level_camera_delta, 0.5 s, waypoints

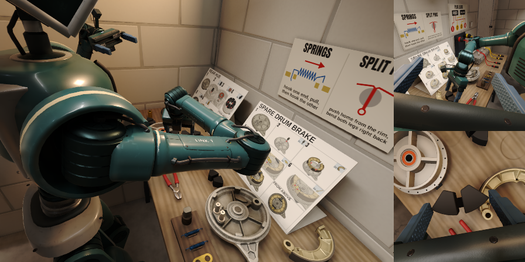R -38 444 678, 5 91 42, 100 -1 -10, 90. L -269 143 782, 81 7 -58, -58 25 -78, 110. Base. Camera 1454, 4 54 84, 100 -7 0

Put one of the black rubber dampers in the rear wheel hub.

R431511582500445501488 L500500500 B500500499
